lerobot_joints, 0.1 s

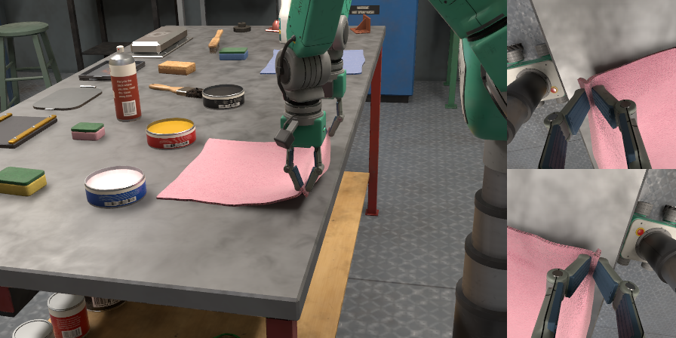R joints 126 18 49 123 -72 -50 -4, 376 -114 47, 0 0 -100, -100 -1 0, 4. L joints 145 -1 22 128 -32 -22 -41, 373 169 47, 0 0 -100, 100 1 0, 5. Torso joints 312. Base. Camera 161 1193 533, 26 -88 -40, -96 -27 -5
{"right_j1.pos": 125.5, "right_j2.pos": 17.8, "right_j3.pos": 49.0, "right_j4.pos": 122.7, "right_j5.pos": -71.8, "right_j6.pos": -50.3, "right_j7.pos": -4.3, "right_grip.pos": 4, "left_j1.pos": 145.5, "left_j2.pos": -0.9, "left_j3.pos": 21.6, "left_j4.pos": 127.5, "left_j5.pos": -32.0, "left_j6.pos": -22.3, "left_j7.pos": -41.1, "left_grip.pos": 4, "t1.pos": 311.8, "forward.pos": 0.0, "left.pos": 0.0, "turn_left.pos": 0.0}

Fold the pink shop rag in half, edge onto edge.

{"right_j1.pos": 129.9, "right_j2.pos": 19.9, "right_j3.pos": 52.5, "right_j4.pos": 126.0, "right_j5.pos": -67.1, "right_j6.pos": -53.6, "right_j7.pos": -4.4, "right_grip.pos": 0, "left_j1.pos": 152.0, "left_j2.pos": 2.2, "left_j3.pos": 24.4, "left_j4.pos": 130.8, "left_j5.pos": -30.2, "left_j6.pos": -27.2, "left_j7.pos": -41.2, "left_grip.pos": 0, "t1.pos": 313.0, "forward.pos": 0.0, "left.pos": 0.0, "turn_left.pos": 0.0}
